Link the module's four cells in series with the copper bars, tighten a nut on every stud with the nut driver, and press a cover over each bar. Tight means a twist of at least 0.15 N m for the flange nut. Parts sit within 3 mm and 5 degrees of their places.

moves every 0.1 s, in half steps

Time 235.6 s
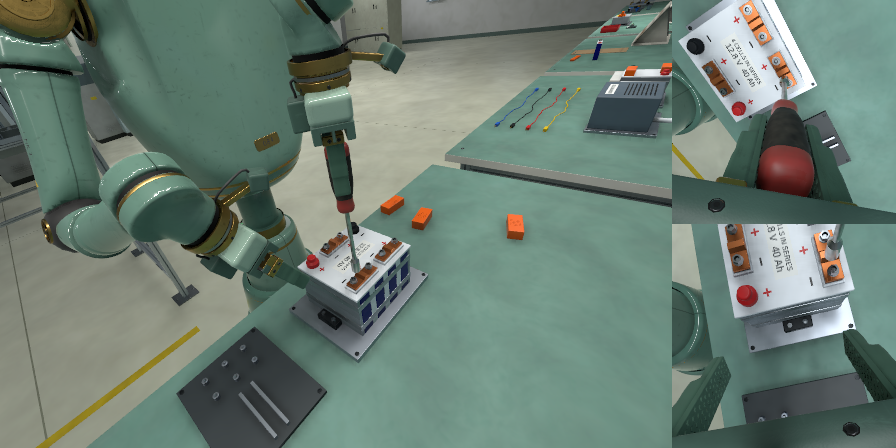C534 R468579338535586538574499433094e387554350 L494549343501600504518504402030e519467403

L497500500500410500500
L496500502498410499500
L496498502498410499500
L500496500500410500500
L500498500500410500500
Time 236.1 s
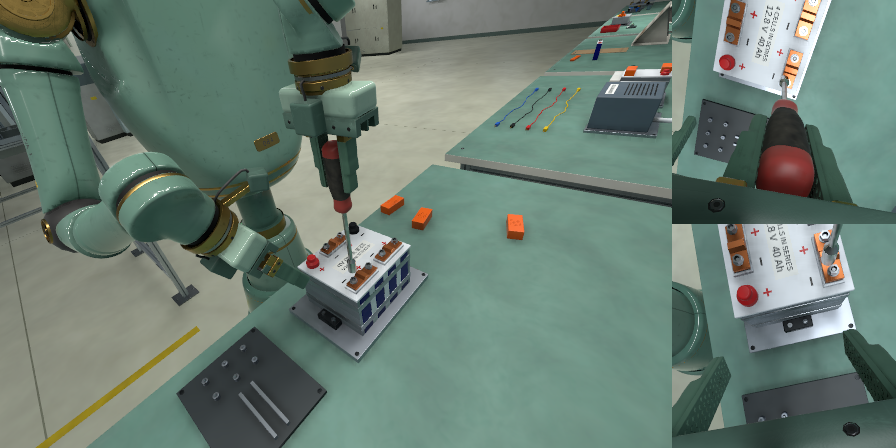C534 R468579338535586538574499433094e387554350 L494549343498600503584504446030e520467404

L500500500500410500500
L498498499500410500500
L498498499500410500500
L499498502498408499500
L499498502498408499500
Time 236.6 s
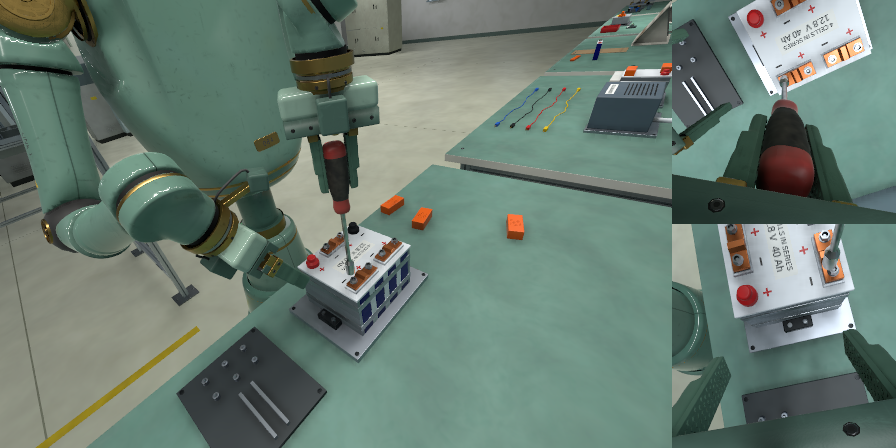C534 R468579338535586538574499433094e387554350 L494549343497600500597503524030e521468405

L500498500500428500500
L499498502500464500500
hold
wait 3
L500500500
hold
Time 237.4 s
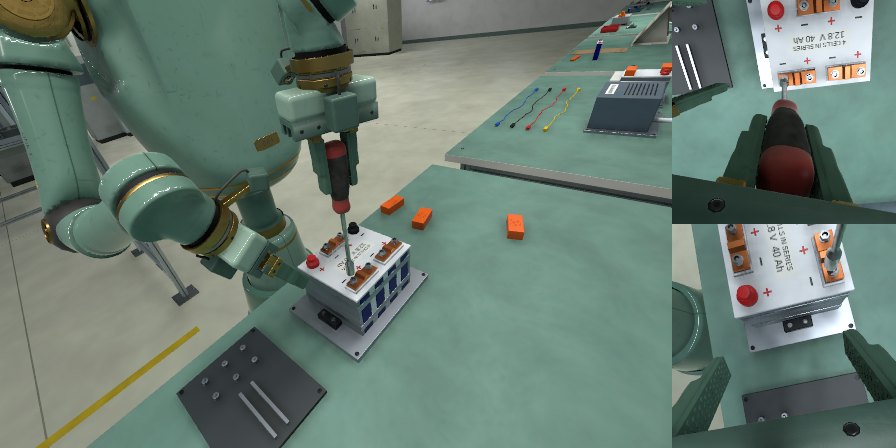C534 R468579338535586538574499433094e387554350 L494549343497600499589503546030e522467405

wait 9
L500502500
hold
L497504500
L499504502
L499504502
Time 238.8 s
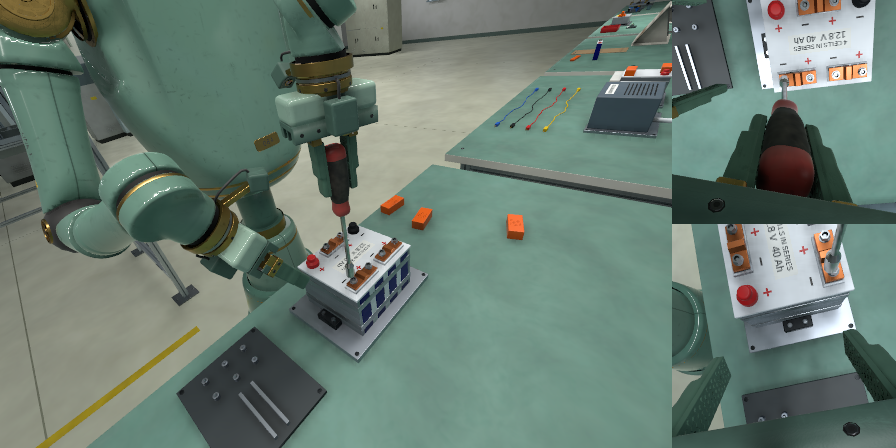C534 R468579338535586538574499433094e387554350 L493550343497600499589503546030e522468405

L500504500
L500504500
L499504502
L499504502
L499504502
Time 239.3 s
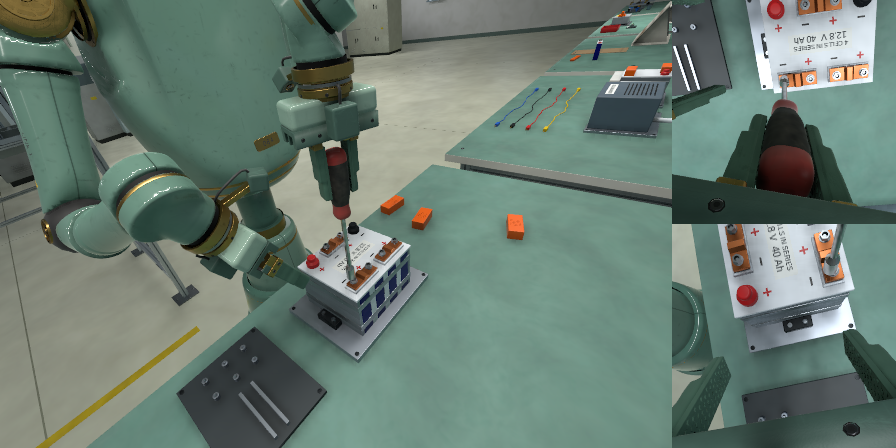C534 R468579338535586538574499433094e387554350 L493551343497600499589503546030e522469404

L500504500
hold
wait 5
L500496500
L500492500
L500488500
